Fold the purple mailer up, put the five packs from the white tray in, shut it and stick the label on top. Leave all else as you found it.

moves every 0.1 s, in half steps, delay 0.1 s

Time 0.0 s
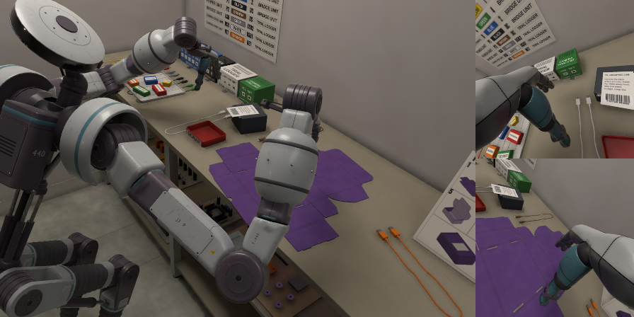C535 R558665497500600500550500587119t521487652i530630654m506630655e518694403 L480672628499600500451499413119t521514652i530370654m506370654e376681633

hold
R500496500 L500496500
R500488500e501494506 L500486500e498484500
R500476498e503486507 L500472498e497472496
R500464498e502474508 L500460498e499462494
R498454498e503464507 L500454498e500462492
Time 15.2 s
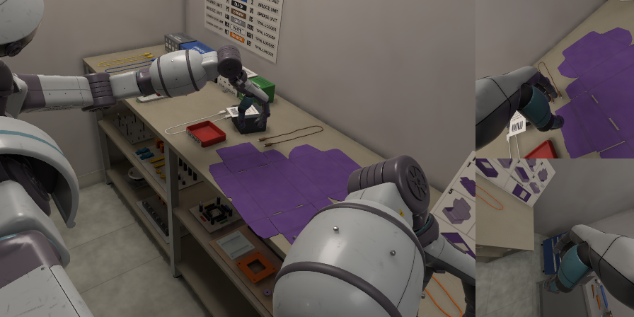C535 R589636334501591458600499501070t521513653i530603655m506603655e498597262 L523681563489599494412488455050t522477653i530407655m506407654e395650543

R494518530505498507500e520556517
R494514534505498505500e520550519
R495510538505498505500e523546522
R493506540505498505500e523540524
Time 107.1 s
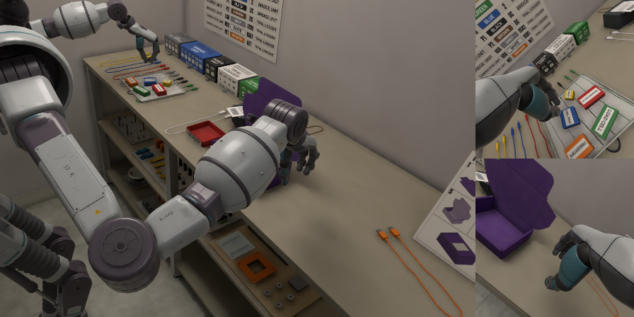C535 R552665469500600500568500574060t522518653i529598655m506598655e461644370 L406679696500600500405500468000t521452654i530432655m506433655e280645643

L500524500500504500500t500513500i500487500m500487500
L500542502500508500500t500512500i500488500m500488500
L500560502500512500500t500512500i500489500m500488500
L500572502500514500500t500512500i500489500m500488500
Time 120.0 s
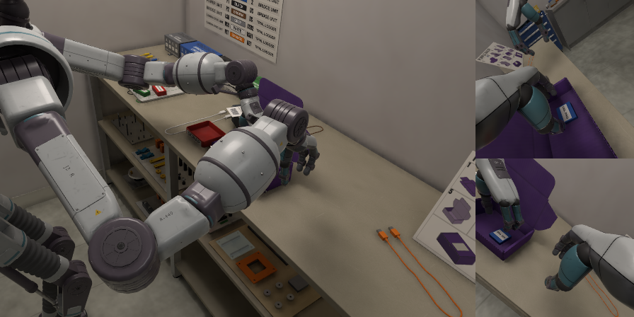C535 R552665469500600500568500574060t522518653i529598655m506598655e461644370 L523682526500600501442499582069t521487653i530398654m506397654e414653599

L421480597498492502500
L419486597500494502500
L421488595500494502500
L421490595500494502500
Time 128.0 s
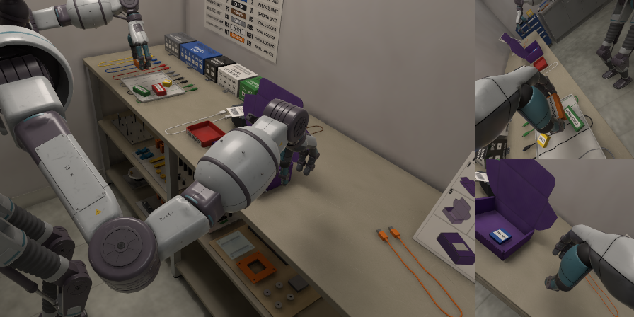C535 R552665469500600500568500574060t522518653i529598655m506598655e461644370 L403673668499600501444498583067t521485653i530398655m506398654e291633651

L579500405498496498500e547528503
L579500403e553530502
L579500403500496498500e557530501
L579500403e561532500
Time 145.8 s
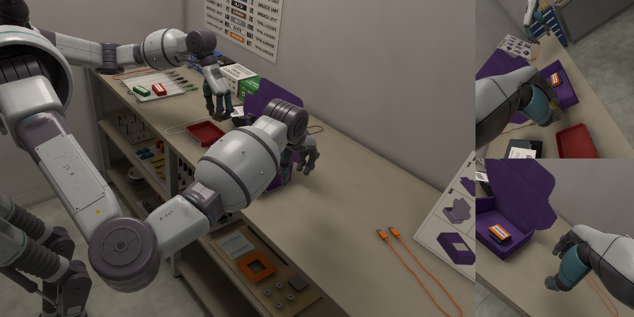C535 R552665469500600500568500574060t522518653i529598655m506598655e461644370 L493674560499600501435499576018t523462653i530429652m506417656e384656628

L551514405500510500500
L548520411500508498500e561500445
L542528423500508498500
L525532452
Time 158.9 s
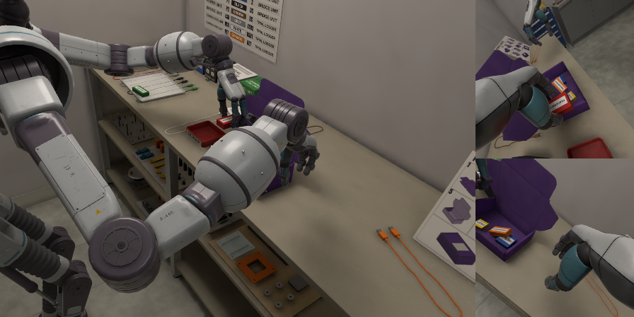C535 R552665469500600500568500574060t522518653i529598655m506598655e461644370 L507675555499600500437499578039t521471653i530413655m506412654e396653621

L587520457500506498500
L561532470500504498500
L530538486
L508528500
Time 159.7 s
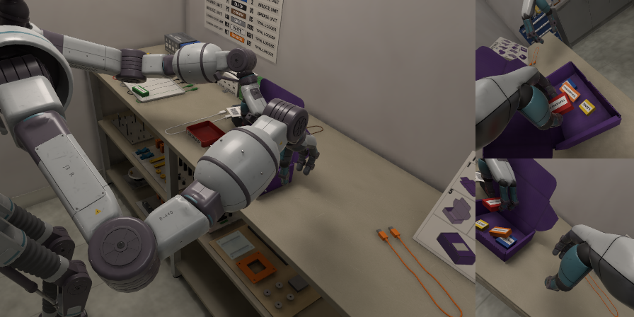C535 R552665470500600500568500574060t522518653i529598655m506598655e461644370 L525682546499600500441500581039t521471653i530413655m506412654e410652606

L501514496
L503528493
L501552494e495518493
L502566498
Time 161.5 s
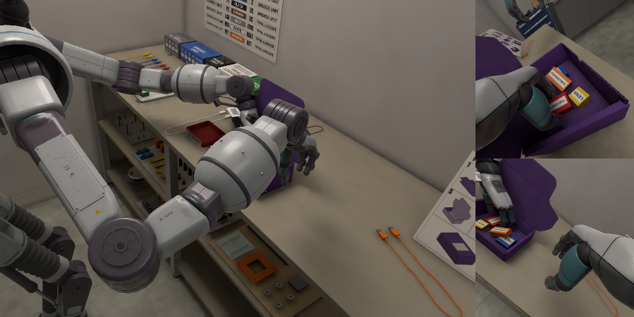C535 R552665469500600500568500574060t522518653i529598655m506598655e461644370 L525706545499600500441500581041t521473653i530412655m506412654e407662602

Lt500499500i500499500m500498500
Lt500501500i500499500
Lt500505500i500495500m500495500
Lt501507500i500493500m500495500
Lt501504500i500496500
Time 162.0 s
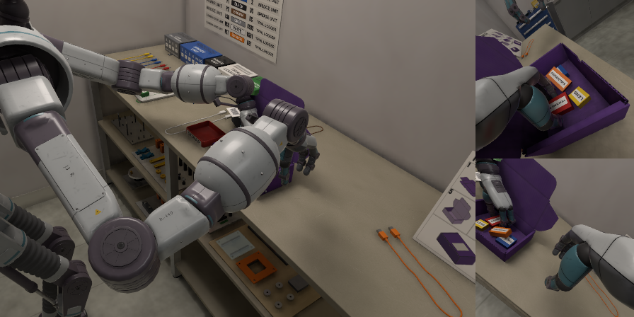C535 R552665469500600500568500574060t522518653i529598655m506598655e461644370 L525706545499600500441500581045t520475654i530410655m506409655e407662602

Lm500499500
Lt500499500
hold
L500498500
L500490500
L500466500
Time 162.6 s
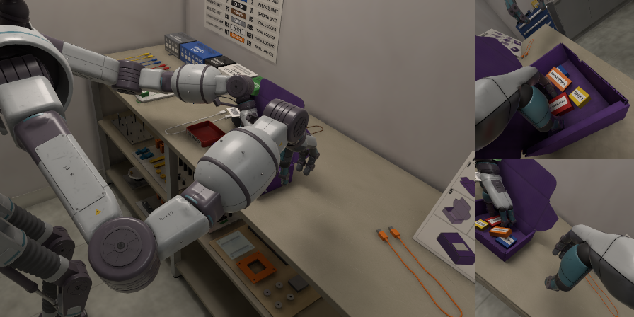C535 R552665469500600500568500574060t522518653i529598655m506598655e461644370 L525705545499600500441500581052t521478654i530406655m506405655e407662602

L500434500
L498406500e512456522
L493392503
L472400516500496500500
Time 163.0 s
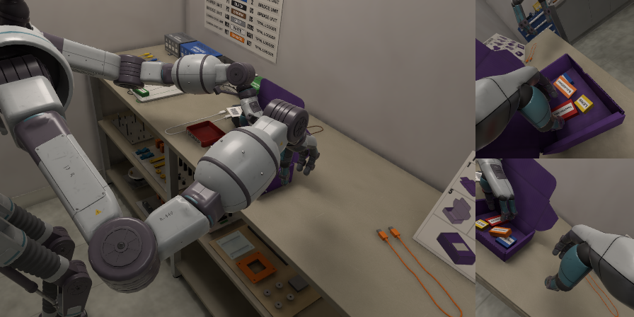C535 R552666469500600500568500574060t522518653i529598655m506598655e461644370 L525691545500600500441500581052t521478654i530406655m506405655e408657604

L439422530500494500500
L409450546500492500500
L395470555500492502500
L392480562498492502500e409510577
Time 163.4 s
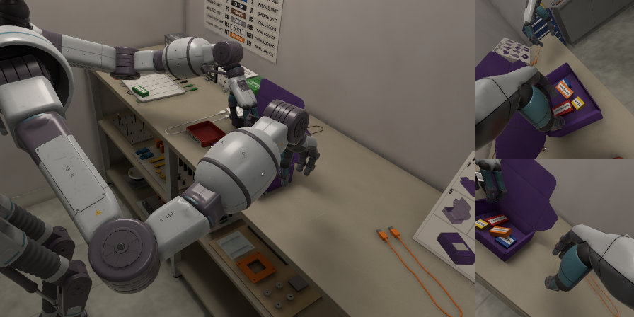C535 R552666469500600500568500574060t522518653i529598655m506598655e461644370 L512677551501600501438500578052t521478654i530406655m506405655e402653615

L394484563498492502500
L400488570498492502500
L405494576498494502500
L411496587498496502500
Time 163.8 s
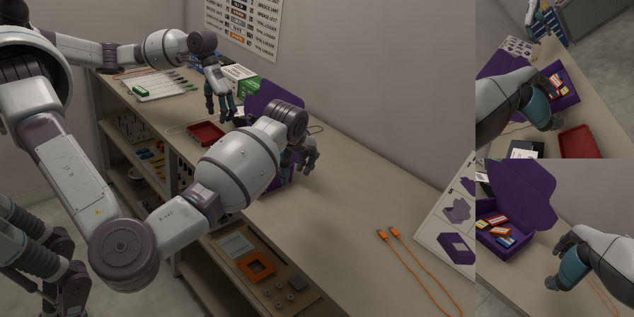C535 R552666469500600500568500574060t522518653i529598655m506598655e461644370 L491673564501600500433500574052t521478654i530406655m506405655e382655629

L414500592501496504500
L419500595
L421504595500498502500e399488544
L421504597498498502500e396484541
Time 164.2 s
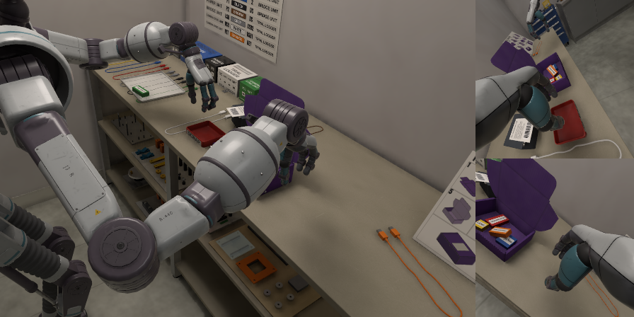C535 R552665469500600500568500574060t522518653i529598655m506598655e461644370 L474673582500600501431500573052t521478654i530406655m506405655e362656640

L421502599
L421502597500498502500
L421502595500498502500
L421502595500498502500
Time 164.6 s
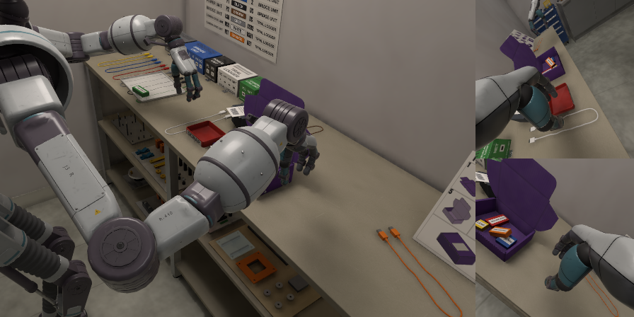C535 R552665469500600500568500574060t522518653i529598655m506598655e461644370 L458673601501600500430500572052t521478654i530406655m506405655e341653647

L421500597500498502500
L421502597500498502500
L421502595500496502500e405466512
L421502595e406462510
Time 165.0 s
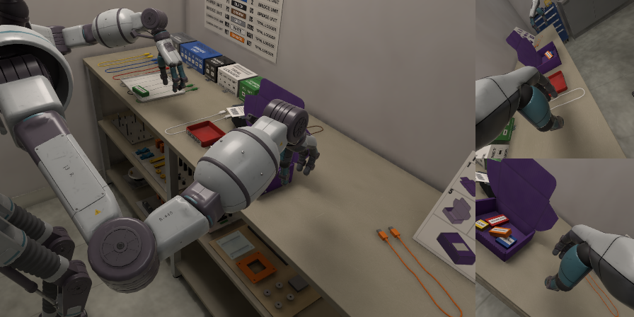C535 R552665469500600500568500574060t522518653i529598655m506598655e461644370 L442673620500600500429500571052t521478654i530406655m506405655e321648650

L421500595500498500500
L421500595502498498500
L421502595501498496500
L419502595503498495500
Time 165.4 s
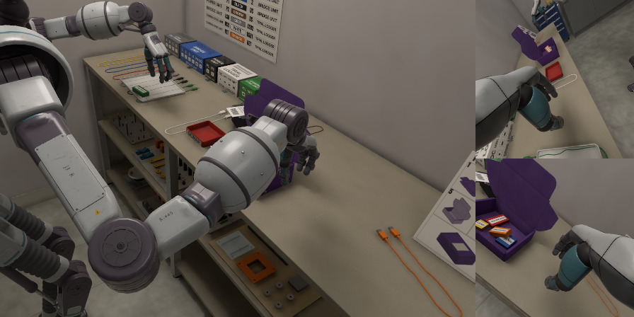C535 R552665469500600500568500574060t522518653i529598655m506598655e461644370 L426673639502600501428501569052t521478654i530406655m506405655e302641651

L419502595503496495500
L420508593505496493500e418448489
L423522588504498491500e420448485
L431546576508498486500
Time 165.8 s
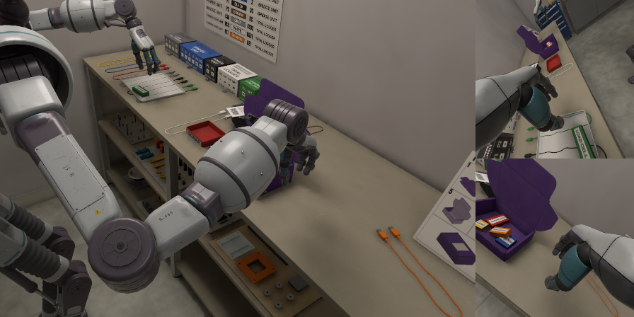C535 R552665469500600500568500574060t522518653i529598655m506598655e461644370 L410674658507600503427503568052t521478654i530406655m506405655e285633649

L448574557509498482500
L466586533509500482500
L483572516507500484500
L495544505506500489500
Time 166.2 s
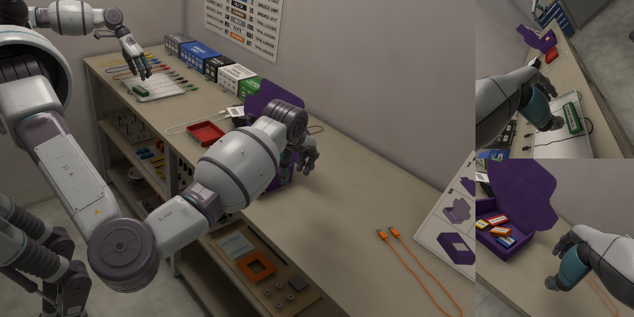C535 R552665469500600500568500574060t522518653i529598655m506598655e461644370 L400688668519598508427508568052t521478654i530406655m506405655e272626645

L498520500
L500504498
hold
hold
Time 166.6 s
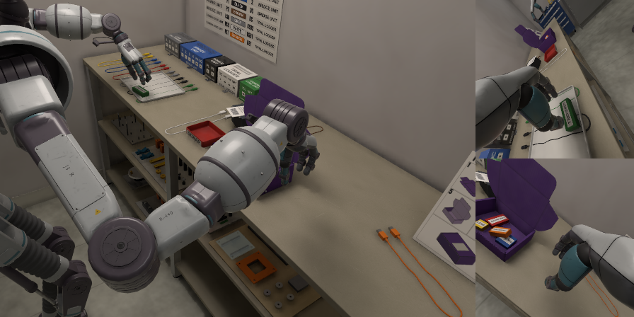C535 R552665469500600500568500574060t522518653i529598655m506598655e461644370 L400692669522597510427510568052t521478654i530406655m506405655e269625644

L500504500498500502500t500501500i500499500m500499500
L500508502497500507500t500505500i500495500m500495500
L500516502496500511500t500508500i500492500m500492500
L499524504493502516500t500511500i500490500m500490500
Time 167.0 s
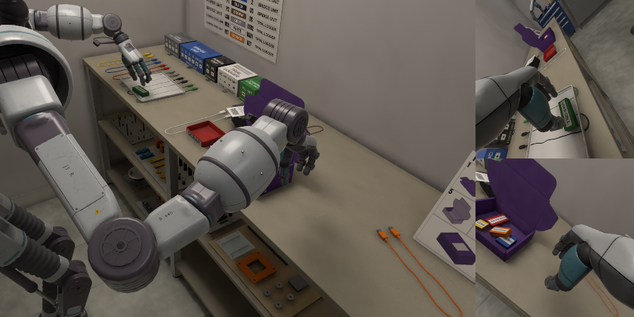C535 R552665469500600500568500574060t522518653i529598655m506598655e461644370 L400693669519598509427508568057t521481654i530403655m506403655e270626645

L499534504492502520500t500511500i500489500m500489500
L499538504492502522500t500512500i500489500m500489500
L500538502494502520500t500512500i500489500m500489500
L502534502494502513500t500510500i500491500m500491500
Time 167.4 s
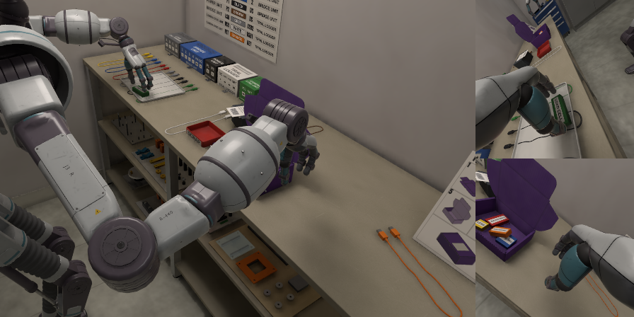C535 R552665469500600500568500574060t522518653i529598655m506598655e461644370 L399700669507600503427503569085t521494654i530389655m505389655e277633646

L502526502496502509500
L500522500497500507500
L500512500
L500508500501500504500
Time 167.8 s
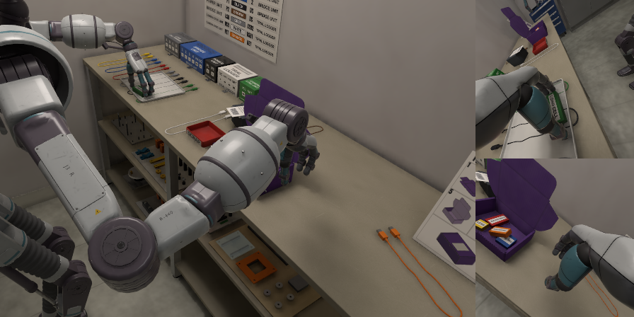C535 R552665469500600500568500574060t522518653i529598655m506598655e461644370 L399705669501600500428501569100t521502654i530382655m505382655e282638646

L500504500
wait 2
Lm500502500
Lt501497500i500503500m500505500
hold
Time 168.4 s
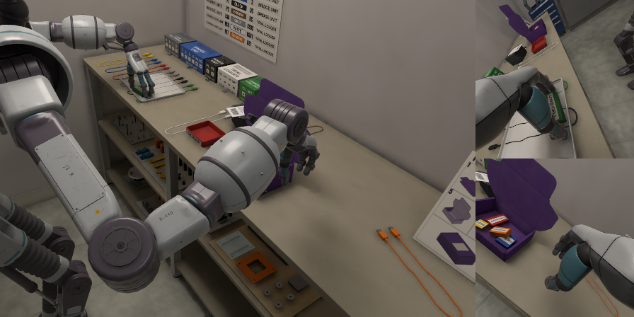C535 R552665469500600500568500574060t522518653i529598655m506598655e461644370 L399706669500600500428500569100t521503654i530382655m505382655e283639646

Li500503500m500505500
Lt500497500i500503500m500505500
Li500503500m500505500
Lt500497500i500503500m500505500
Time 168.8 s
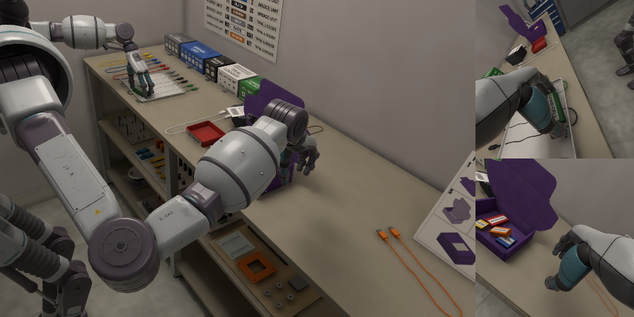C535 R552665469500600500568500574060t522518653i529598655m506598655e461644370 L399706669500600500428500569092t522499654i530386655m505387654e283639646

Lt500497500i500503500m500505500
Li500504500m500505500
Lt500501500m501500500
Lt500502500i500504500
Li500504500m500499500
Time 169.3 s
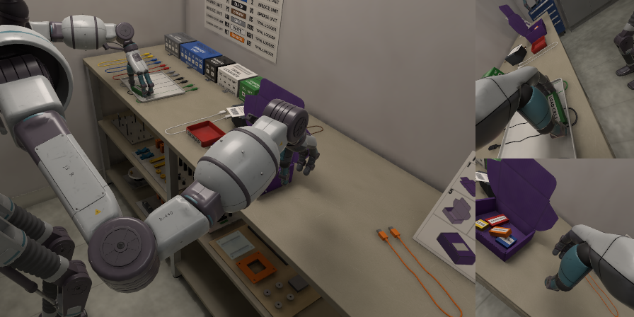C535 R552665469500600500568500574060t522518653i529598655m506598655e461644370 L399706669500600500428500569085t522497654i530391655m506392655e283639646

Lt500502500
Lt500499500i499500500m500501500
Lt500494500i500502500m500502500
Lt500488501i500505500m500504500
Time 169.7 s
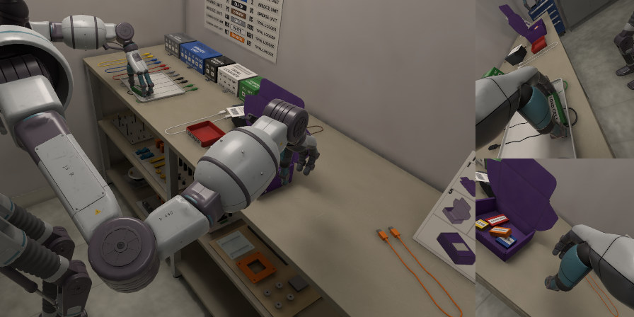C535 R552665469500600500568500574060t522518653i529598655m506598655e461644370 L399706669500600500428499569085t522498654i530393655m506391654e282639646

L500500500t500487501i500508500m500505500
L500498500
L500496500t500488500i500510500m500506500
hold
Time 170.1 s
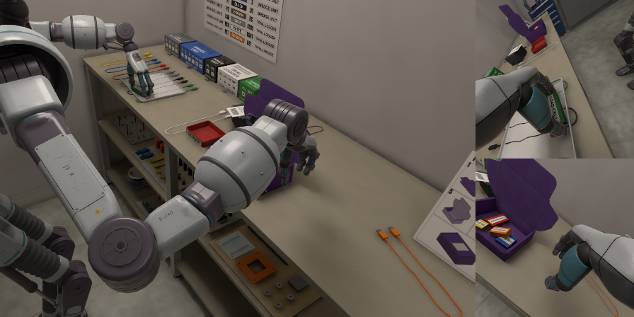C535 R552665469500600500568500574060t522518653i529598655m506598655e461644370 L399705669500600500428499569082t521495654i530394655m506393655e282639646

Lt501487500m500505499
hold
hold
L500486500
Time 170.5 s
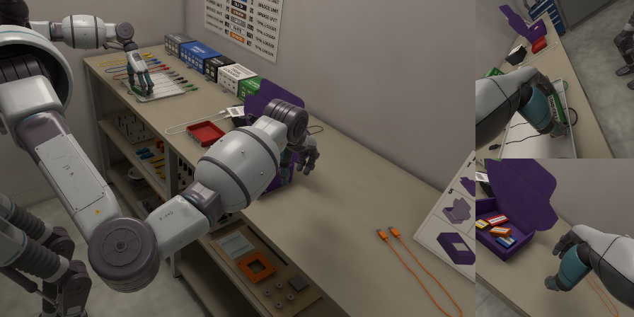C535 R552665469500600500568500574060t522518653i529598655m506598655e461644370 L399705669499600500428499569081t522496654i530395655m506394654e282639646

L500470500
L500438500e493472507
L502412498e494464509
L507392493e496464509
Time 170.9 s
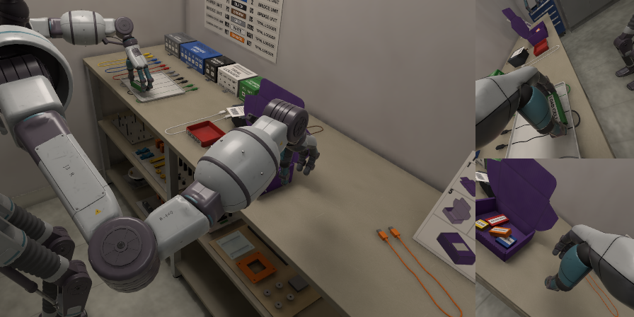C535 R552666469500600500568500574060t522518653i529598655m506598655e461644370 L399697669500600501428499569081t522496654i530395655m506394654e282636647

L517390480e506474509
L537406458
L555428436498502500500
L570460417
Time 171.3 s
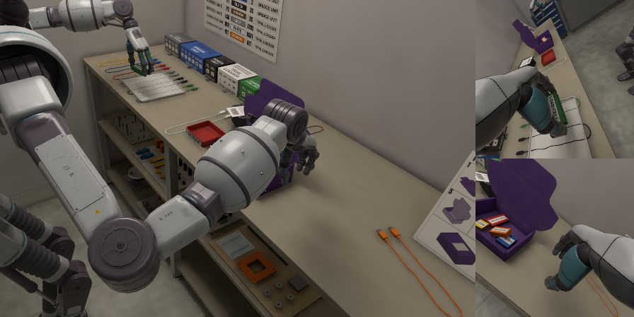C535 R552665469500600500568500574060t522518653i529598655m506598655e461644370 L404677664500600501428499569081t522496654i530395655m506394654e283631649

L578484409
L581498405
L581498405500502498500e568534505
L579498405e572532504
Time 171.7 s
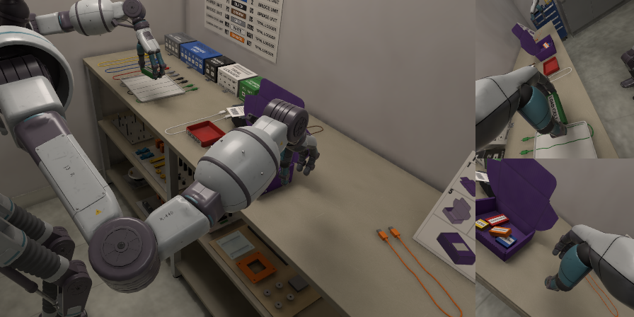C535 R552665469500600500568500574060t522518653i529598655m506598655e461644370 L419673646499600500429499570081t522496654i530395655m506394654e294637651

L579498405500502498500e578532503
L579502405e584536500
L580498407500502498500
L579498405
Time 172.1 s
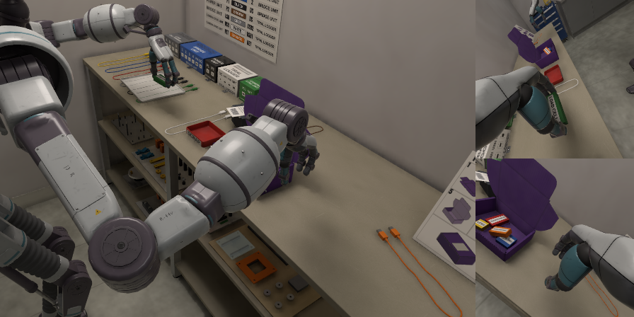C535 R552665469500600500568500574060t522518653i529598655m506598655e461644370 L436673627499600501429499571081t522496654i530395655m506394654e310644652

L579498405500502498500
L579498405
L577500406500502498500
L577500406e598518479
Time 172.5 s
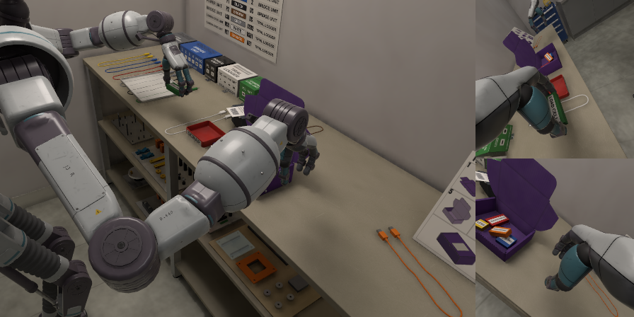C535 R552665469500600500568500574060t522518653i529598655m506598655e461644370 L452673608499600501430499572081t522496654i530395655m506394654e329650650

L579498405500504498500e601514476
L579498405e602512470
L579500405e601516464
L579498405500502498500e601512462
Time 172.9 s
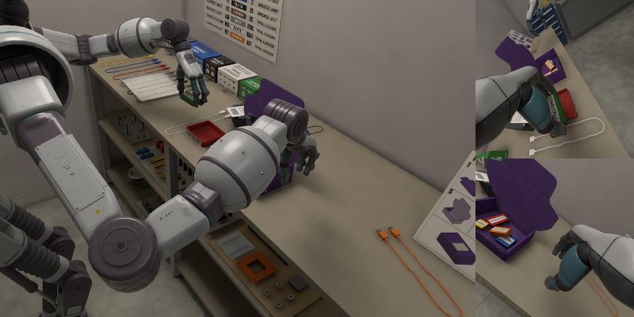C535 R552665469500600500568500574060t522518653i529598655m506598655e461644370 L468673589499600501432499573081t522496654i530395655m506394654e350654645

L579500405e600508458
L580500407
L583500413500502498500
L586504418500504498500
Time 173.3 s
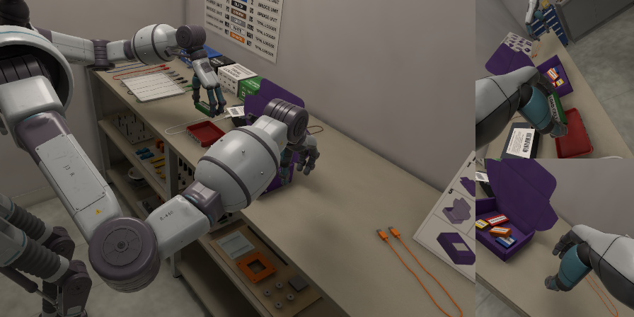C535 R552665469500600500568500574060t522518653i529598655m506598655e461644370 L484673571499600501432499574081t522496654i530395655m506394654e371655636

L589504426500506498500
L591506433500506498500
L593510441500506498500
L596510447500508498500
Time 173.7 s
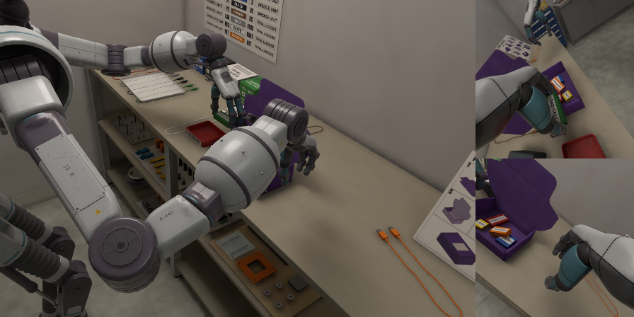C535 R552666469500600500568500574060t522518653i529598655m506598655e461644370 L502674556499600500435499576081t522496654i530395655m506394654e390655625

L596512449500508498500
L594516451500508498500e575476433
L585520455502506498500
L557530471502504498500
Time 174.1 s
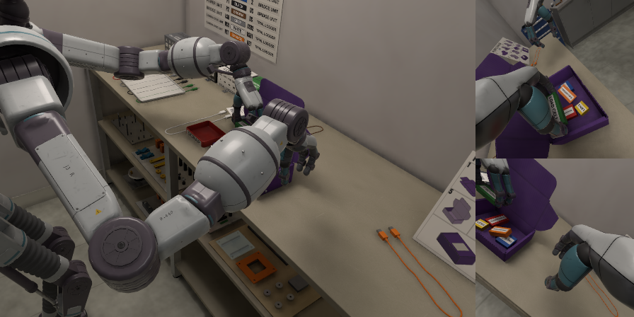C535 R552665469500600500568500574060t522518653i529598655m506598655e461644370 L521677546499600500440499580081t522496654i530395655m506394654e407651611

L528538486
L507528503
L501510504
L499500504500500498500
